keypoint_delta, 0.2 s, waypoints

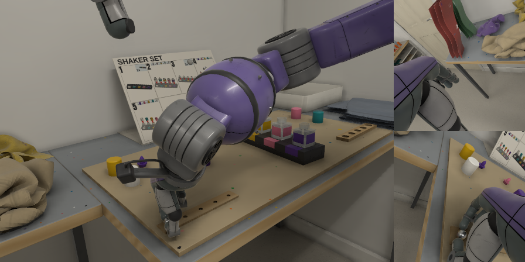R -64 309 445, 0 100 0, -32 0 95, 8, tips 18 30 106, 18 63 108, 6 44 66, -10 41 59. L -106 -13 201, 0 100 0, 99 0 -11, 96, tips 15 12 123, 21 -106 124, 4 -106 125, -13 -107 122. Base. Camera 318, -2 30 95, 100 5 0

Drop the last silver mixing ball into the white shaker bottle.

R500500500501500496498500504t500500500i500501500m500500506r500499505 B500500500
